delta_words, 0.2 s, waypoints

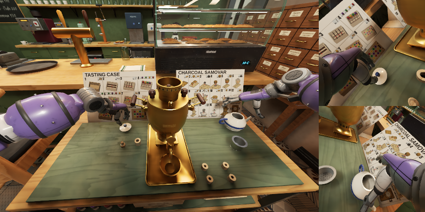R 416 355 416, 0 100 -1, -80 0 60, 96, tips 14 -36 108, 21 130 108, 4 129 109, -13 129 107. L -191 401 403, 0 100 0, -34 0 -94, 31, tips 15 -24 124, 23 -70 125, 6 -69 125, -10 -40 66. Base. Head -8 37. Camera 477, 0 60 80, 100 0 0

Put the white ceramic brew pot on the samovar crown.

R right 0t501499498i500500500m500500500r500502498 L left 1 up 1 close 1t500500500m500500500r500500500 B499500500 E501499
